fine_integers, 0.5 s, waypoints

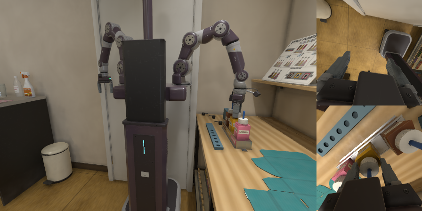R -8 -514 141, 0 0 -100, 89 -46 0, 55. L 197 443 231, 0 0 -100, 0 -100 0, 94. Base. Camera -907 -223 394, 95 19 -23, 19 -98 -1
-759,-51408,14143,26804,16378,69,5531,19738,44258,23127,-31411,1,7,9400,0,0,0

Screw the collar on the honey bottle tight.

-748,-51392,14068,26636,16639,81,3531,19702,44274,23125,-31414,1,12,9400,65,-75,0
